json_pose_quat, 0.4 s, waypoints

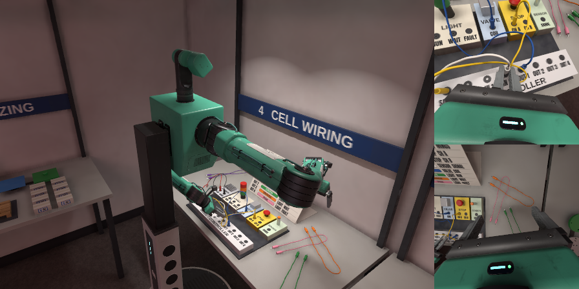R 434 -456 337, 34 8 -94, 22 -98 0, 110. L 215 -49 85, 64 -29 -71, -41 -91 0, 12. Base. Camera -509 -1103 1089, 50 76 -42, 83 -55 -1
{"right": {"position": [0.434, -0.456, 0.337], "rotation": [0.020, -0.978, -0.109, -0.177], "gripper": 0.110}, "left": {"position": [0.215, -0.049, 0.085], "rotation": [0.079, 0.903, -0.196, 0.374], "gripper": 0.012}, "base": [0.000, 0.000, 0.000]}

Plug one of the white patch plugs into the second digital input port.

{"right": {"position": [0.435, -0.456, 0.337], "rotation": [0.019, -0.978, -0.110, -0.178]}, "left": {"position": [0.213, -0.048, 0.082], "gripper": 0.000}}
